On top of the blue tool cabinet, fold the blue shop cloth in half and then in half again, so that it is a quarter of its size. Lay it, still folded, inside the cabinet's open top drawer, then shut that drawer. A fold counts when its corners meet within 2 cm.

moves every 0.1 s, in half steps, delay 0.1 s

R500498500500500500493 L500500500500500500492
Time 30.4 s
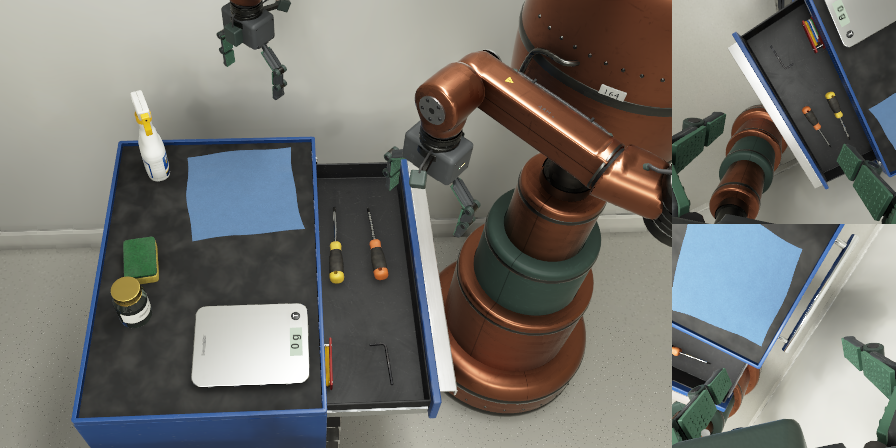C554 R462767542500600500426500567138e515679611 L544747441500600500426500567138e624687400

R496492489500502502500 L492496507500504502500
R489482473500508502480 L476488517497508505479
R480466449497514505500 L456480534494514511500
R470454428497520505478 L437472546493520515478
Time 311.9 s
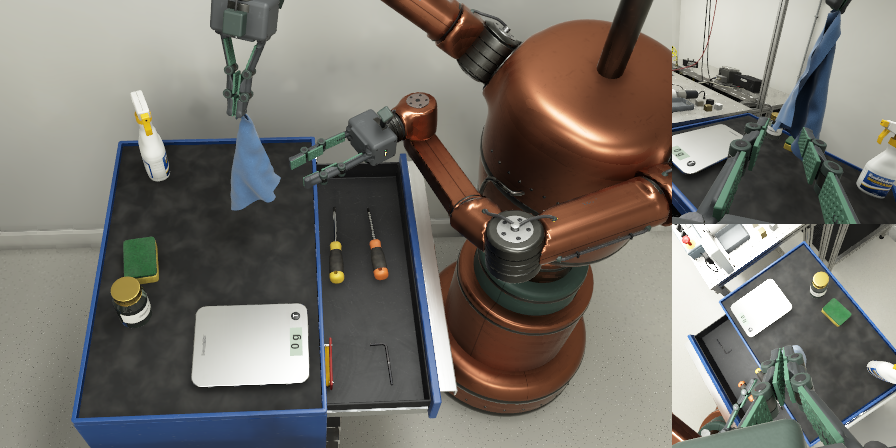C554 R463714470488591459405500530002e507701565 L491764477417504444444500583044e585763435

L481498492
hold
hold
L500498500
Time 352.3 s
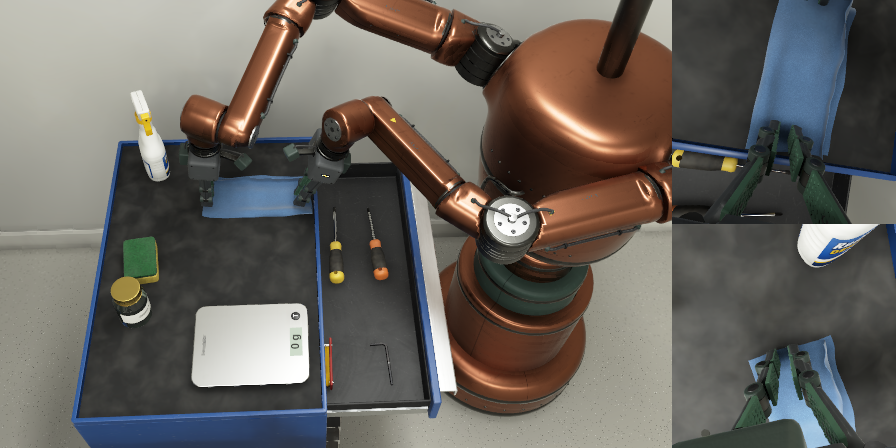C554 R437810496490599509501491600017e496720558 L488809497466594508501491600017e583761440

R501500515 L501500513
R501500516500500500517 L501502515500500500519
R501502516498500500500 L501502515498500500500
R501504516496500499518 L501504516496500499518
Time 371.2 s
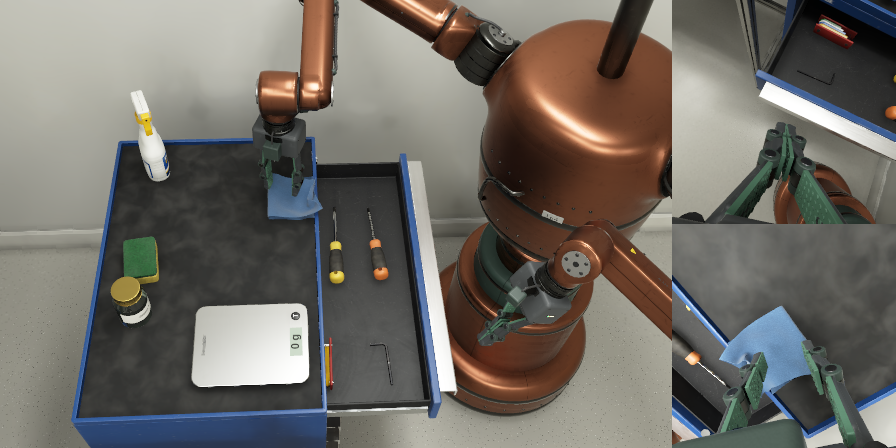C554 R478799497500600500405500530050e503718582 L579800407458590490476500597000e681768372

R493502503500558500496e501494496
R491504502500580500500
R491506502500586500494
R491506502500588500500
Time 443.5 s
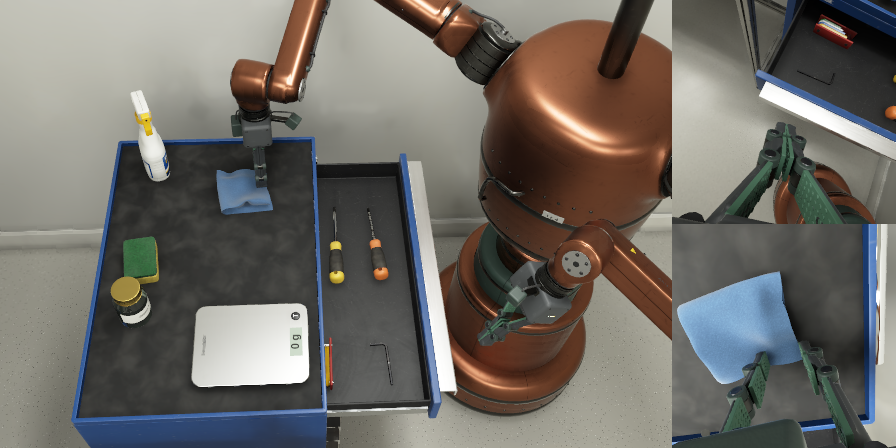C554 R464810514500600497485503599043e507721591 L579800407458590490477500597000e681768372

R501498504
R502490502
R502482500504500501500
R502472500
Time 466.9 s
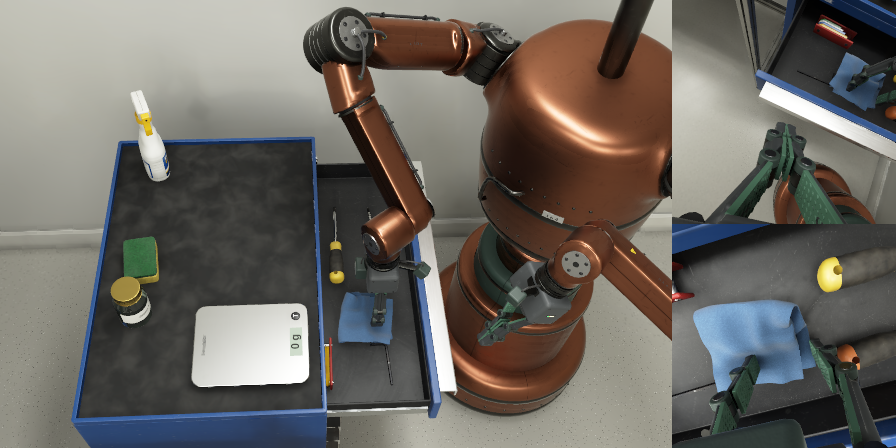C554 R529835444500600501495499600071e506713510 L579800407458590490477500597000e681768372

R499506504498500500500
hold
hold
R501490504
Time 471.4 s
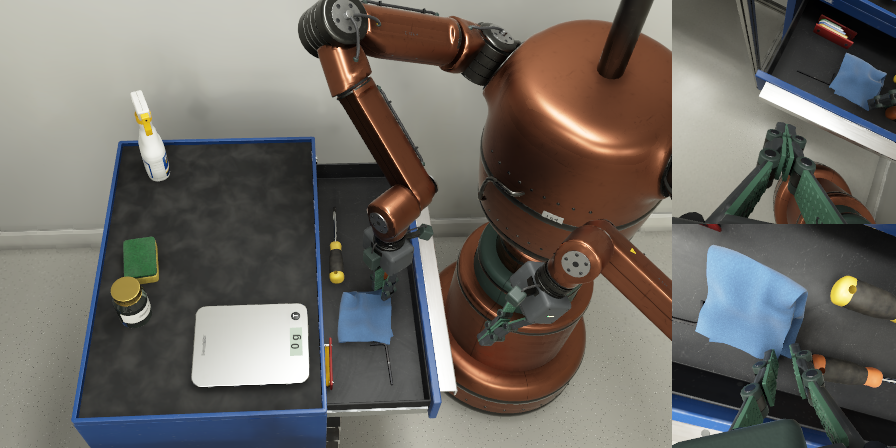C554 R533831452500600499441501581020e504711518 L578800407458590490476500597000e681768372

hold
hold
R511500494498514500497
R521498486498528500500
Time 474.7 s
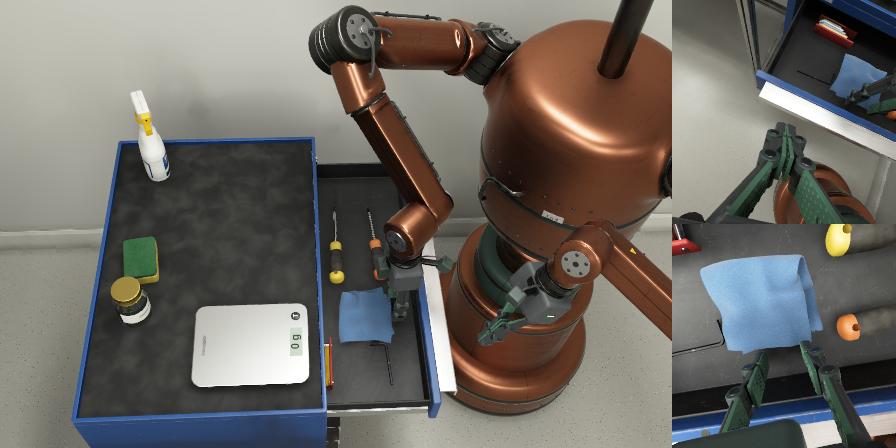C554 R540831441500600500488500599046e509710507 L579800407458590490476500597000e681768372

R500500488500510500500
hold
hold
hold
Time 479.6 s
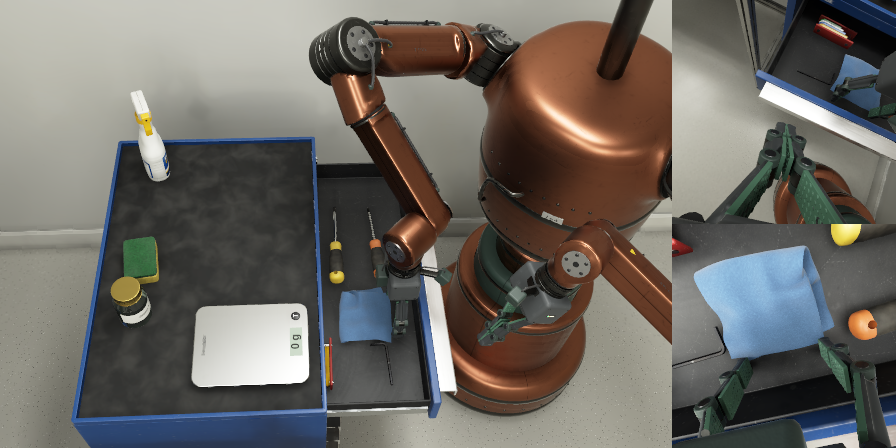C554 R539836440500600500493500600092e509714503 L579800407458590490476500597000e680770372

R500500500
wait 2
R500500500500500500508
R502504502
R501510504
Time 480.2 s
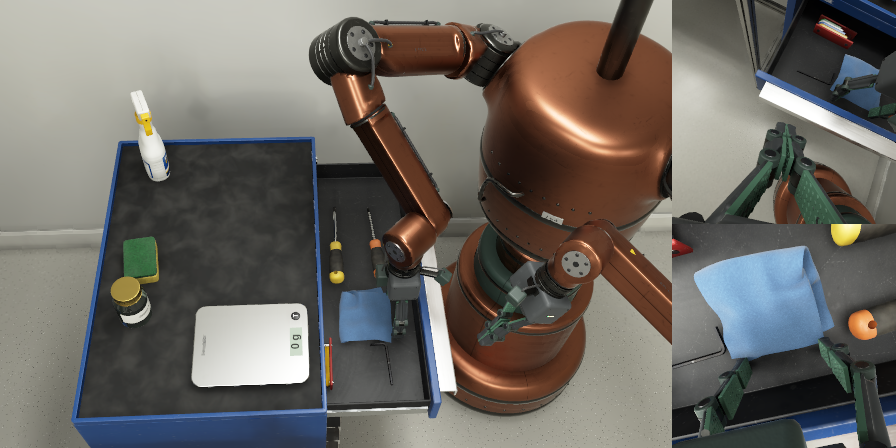C554 R539836440500600500493500600092e509714503 L578800407458590490476500597000e680770372

R501510504502502500500
R500506502502502500505
R500506502
hold
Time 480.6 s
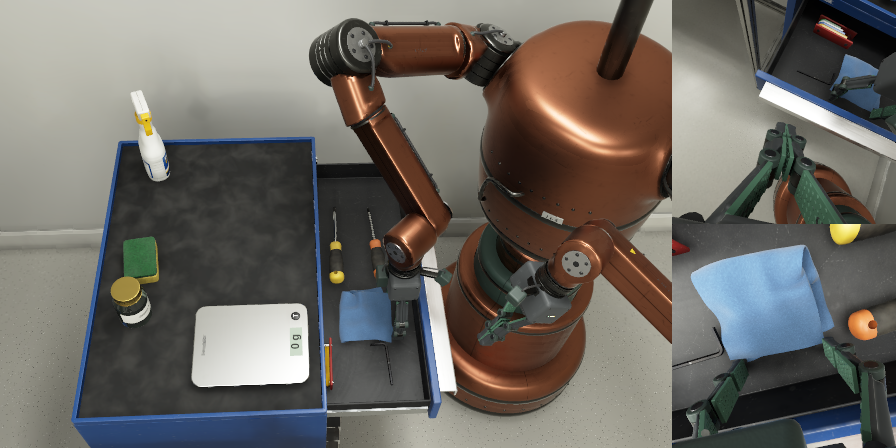C554 R540837440500600500494500600104e509714503 L579800407458590490476500597000e680770372

hold
hold
hold
R500496500
R500488500
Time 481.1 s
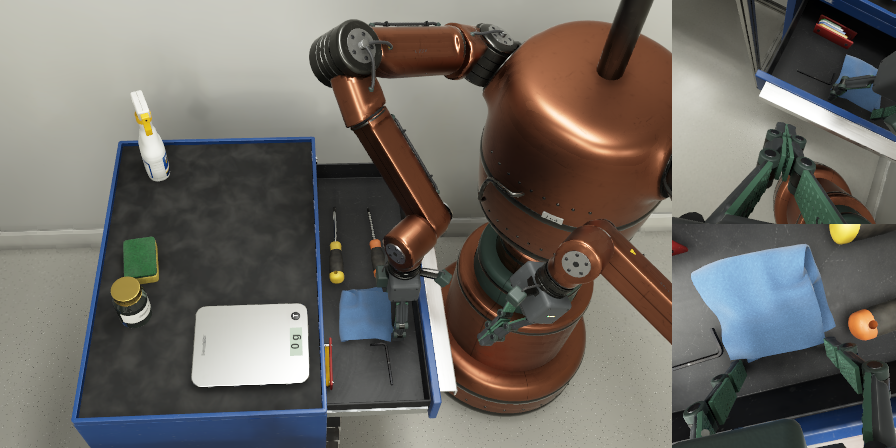C554 R539837440500600501494499600105e509714502 L579800407458590490476500597000e680770372

R498478500498496500500
R496472501498492500507
R487476501500486500500
R481486502500478500512
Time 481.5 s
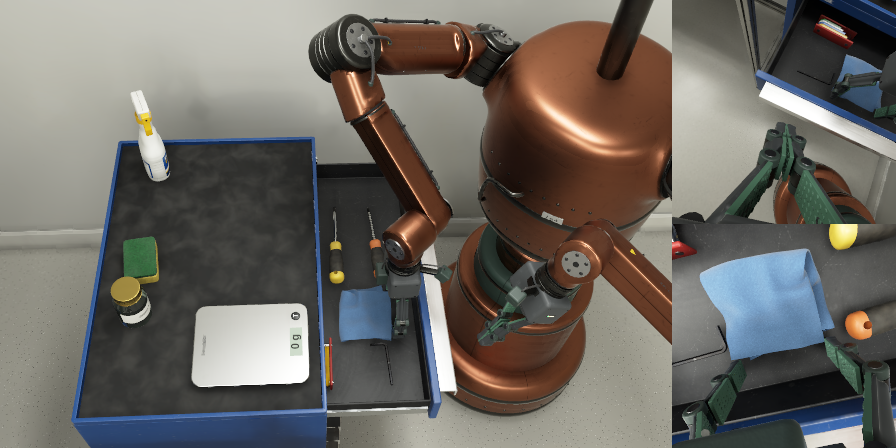C554 R539834440500600500491500600109e509713504 L578800407458590490477500597000e680770372

R475498501500474500500
R475506501500474500504
R480510500500480500500
R485514501500486500500
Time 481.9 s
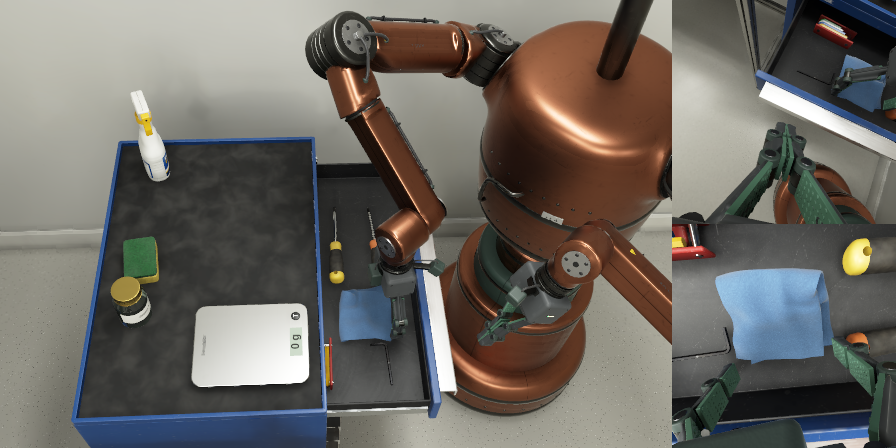C554 R535833440500600500477500597121e507714507 L578800407458590490476500597000e680770372

R492512500
hold
hold
hold
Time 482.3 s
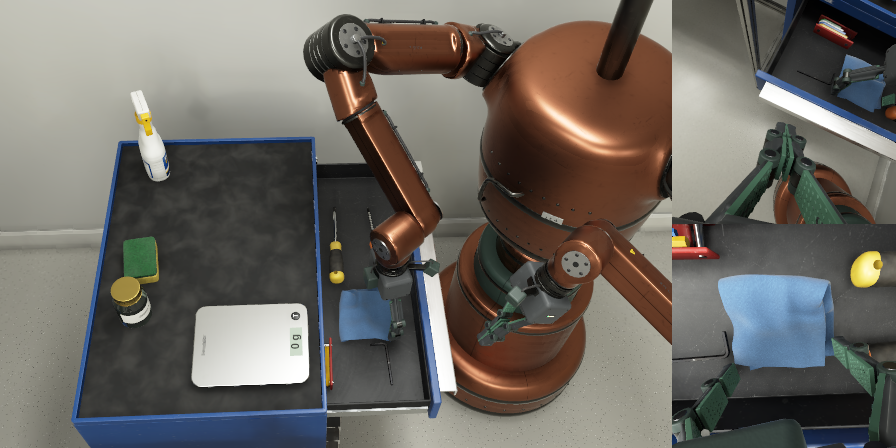C554 R534835440500600500472500596121e506715507 L578800407458590490476500597000e680770372

R500508502
R500514502502500500500
R502518502
R502516500e504502489
R502514500e504502491
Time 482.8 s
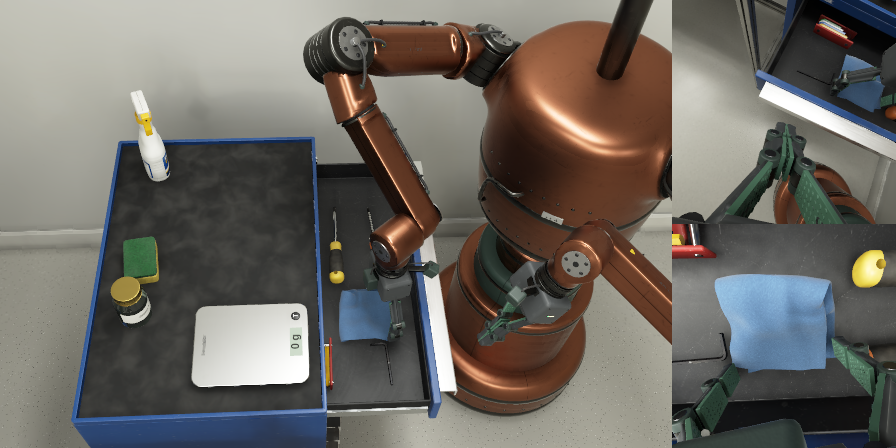C554 R533837440500600501472499596121e506716506 L578800407458590490476500597000e680770372

R500510500
R500508502
hold
hold
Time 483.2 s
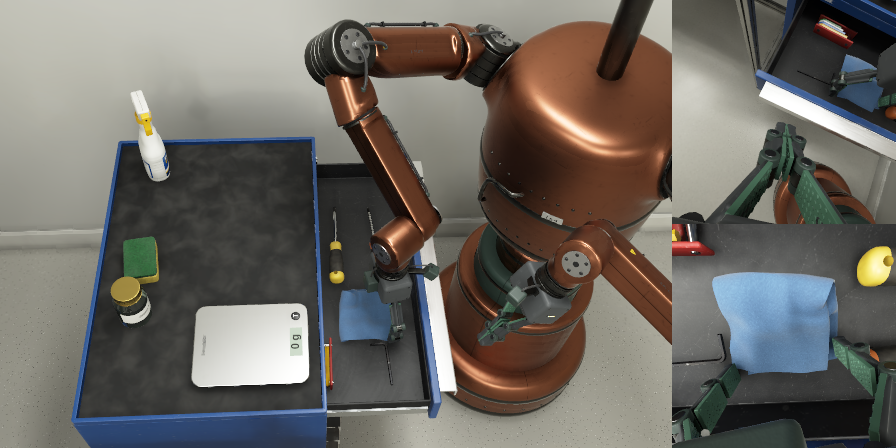C554 R534838440500600500472499596122e507717505 L579800407458590490476500597000e680770372

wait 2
R500508502500500500500
R500508502498500500493
R500506502
R500504500500500500490
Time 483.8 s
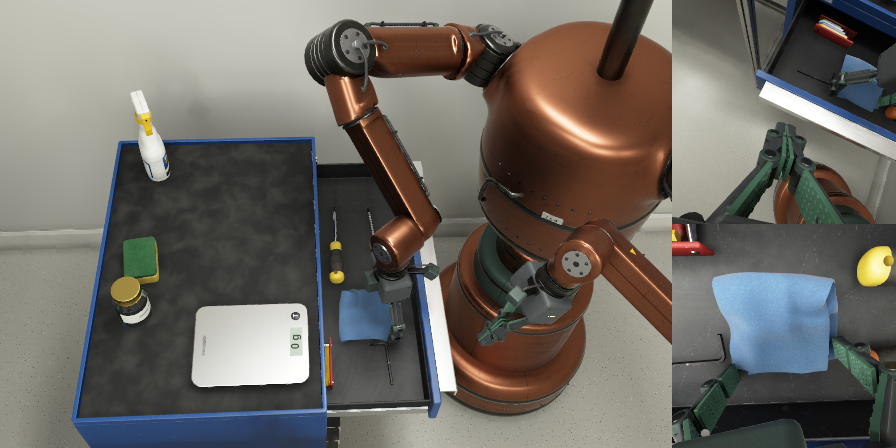C554 R534838440500600500472500596121e507717505 L579800407458590490476500597000e680770372

R502506498
R503508496500500498492
R503506496
R501506496
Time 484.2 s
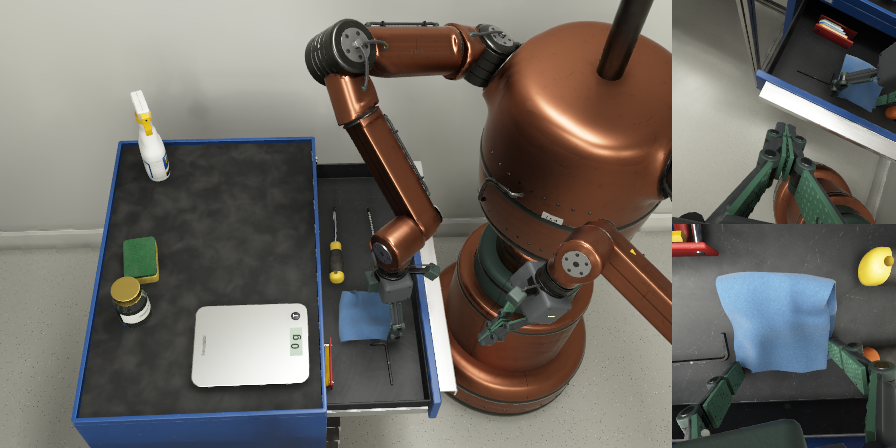C554 R534838439500600500472500596110e507716505 L579800407458590490476500597000e680770372

hold
R500508500500500500500
hold
R500508502500500500496
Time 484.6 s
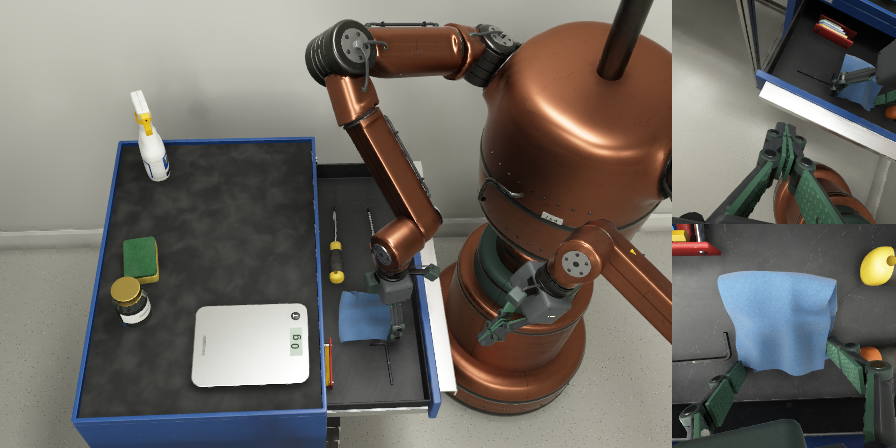C554 R534837439500600500472500596108e507716505 L579800407458590490476500597000e680770372

R500508502500500500509
R500508502500500500490
R502508502500500500509
hold
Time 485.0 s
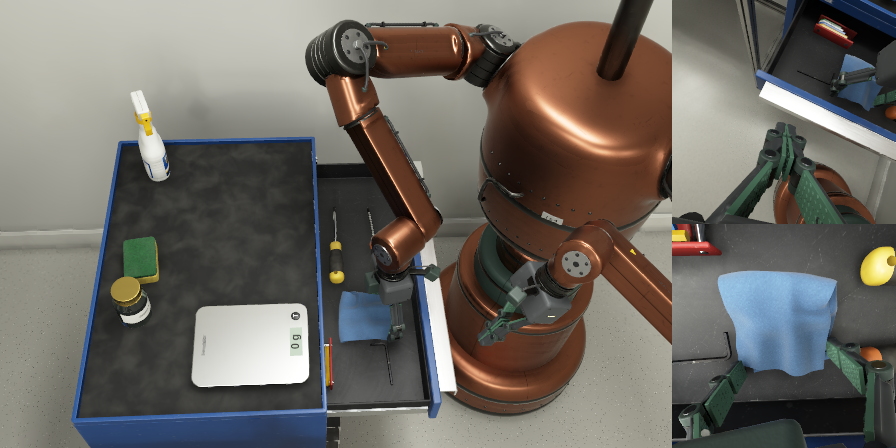C554 R534837439500600500472500596107e507716504 L579800407458590490476500597000e680770372

hold
hold
hold
R500500502
R502492502500502498503
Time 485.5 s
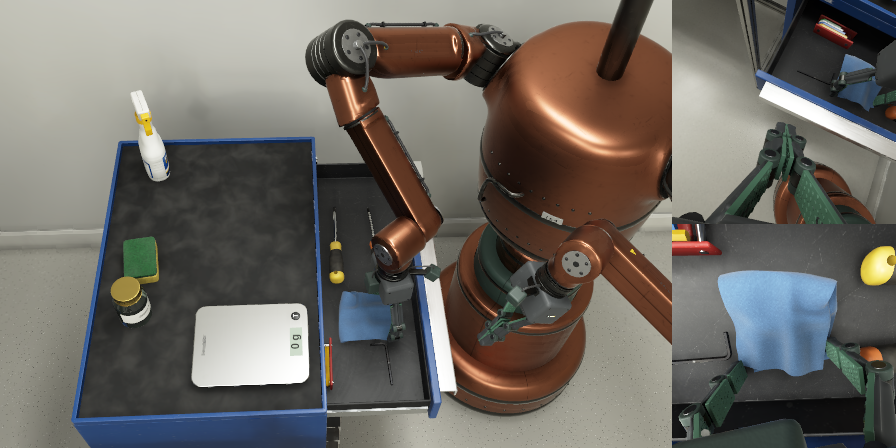C554 R534838439499600500472500596109e507716504 L579800407458590490476500597000e680770372

R505484505500506500500
R511478504500512500506
R517480506500518500500
R520488504500520500500
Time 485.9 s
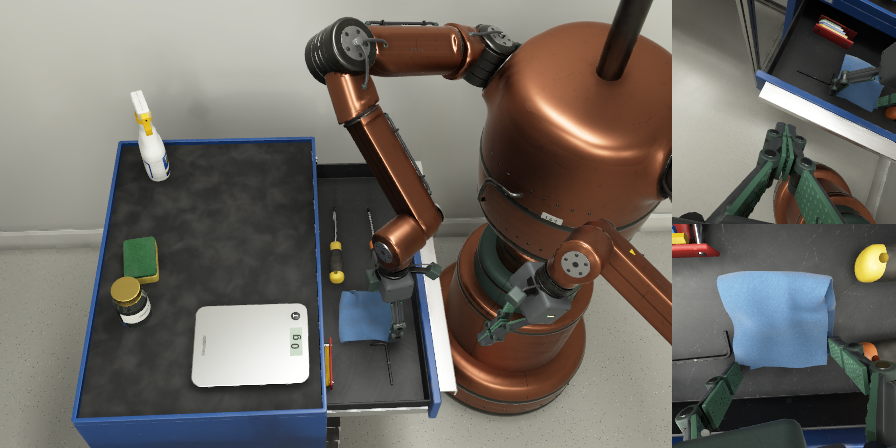C554 R535836439500600500475500597116e507715505 L578800407458590490477500597000e680770372

R518496504500518500500
R516500501500514500500
hold
R504500501500504500500
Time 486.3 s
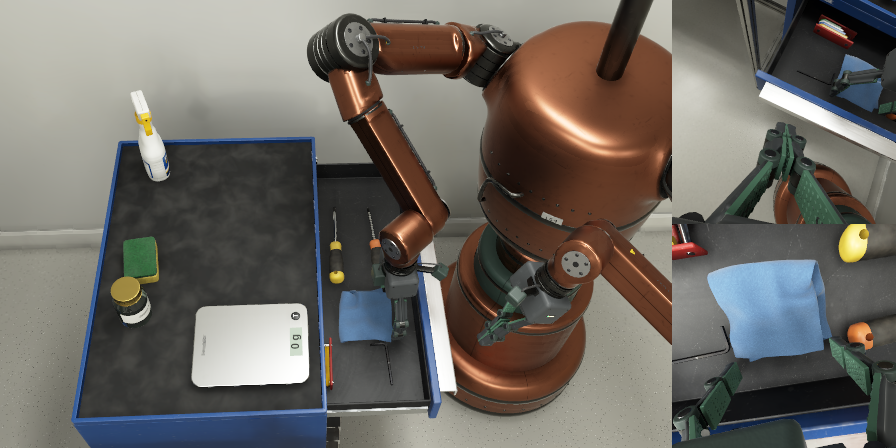C554 R538834440500600500486500599116e508714505 L578800407458590490476500597000e680770372

hold
hold
hold
R502500500500502500490
R504502501500504498480
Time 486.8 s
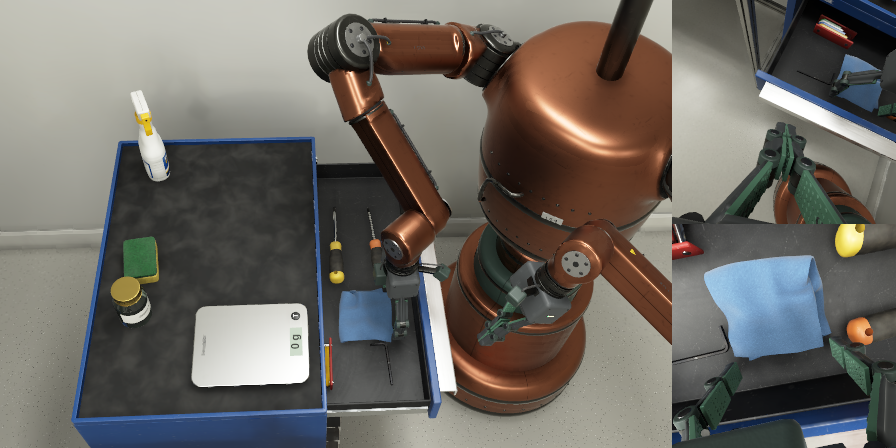C554 R538834440500600500488500599116e508713505 L578800407458590490476500597000e680770372

R506504501500504498500
R506506501500506500476
R506506499
R506504501502504500500
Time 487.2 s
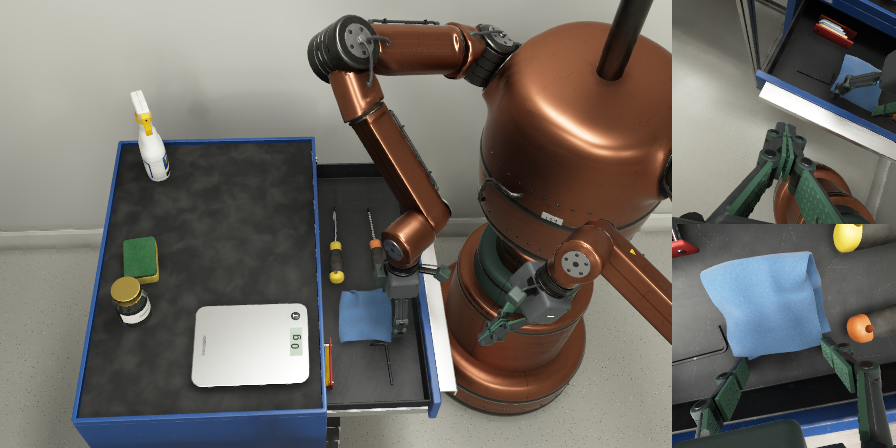C554 R539835440500600500490500600093e508714504 L578800407458590490476500597000e680770372

R504502501
R502502500500502500500
hold
hold
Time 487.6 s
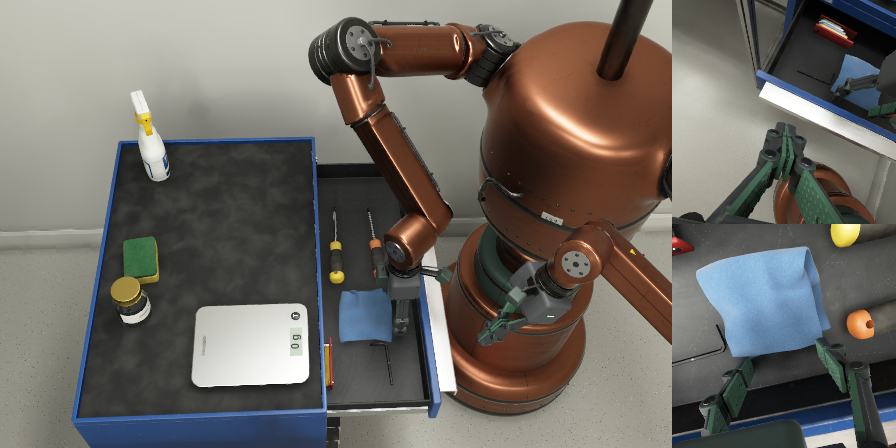C554 R540835440500600501492499600085e509714503 L578800407458590490476500597000e680770372

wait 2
R502500502
R502502502500498500500
R502506502
R502508502
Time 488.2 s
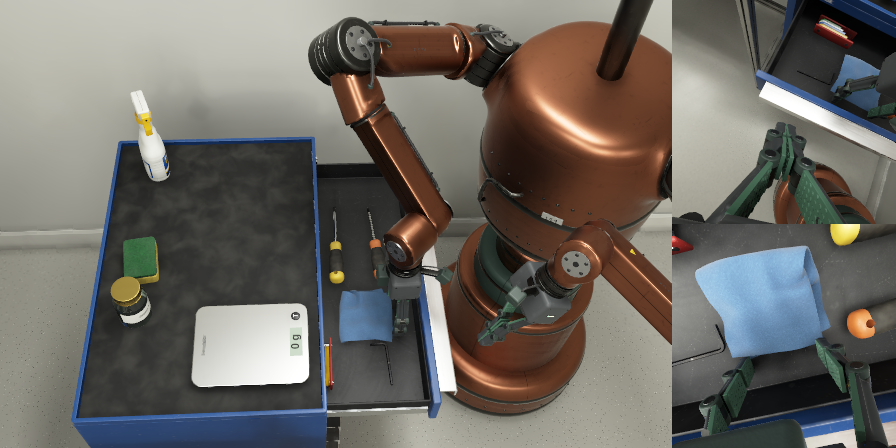C554 R540836440500600500492500600085e509714503 L578800407458590490476500597000e680770372

R502508502
R502508502
R502508502502500498500
hold
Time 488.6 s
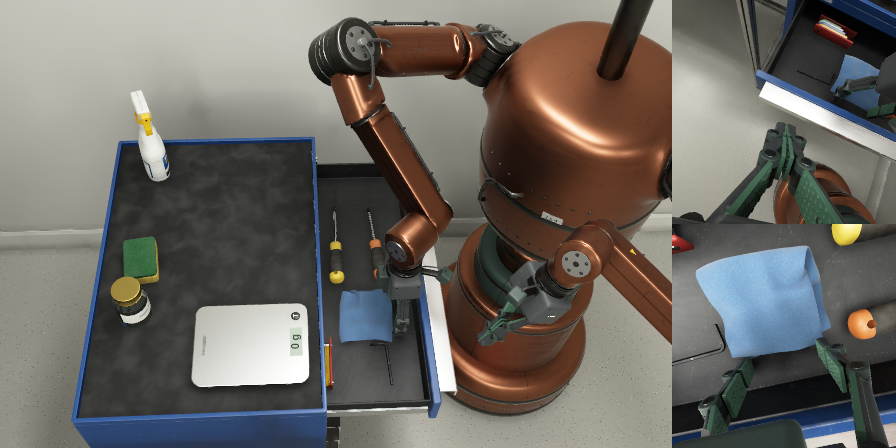C554 R540836440500600500491500600086e509714503 L579800407458590490476500597000e680770372

hold
hold
hold
R502508502500500500503
R499510504500498500500
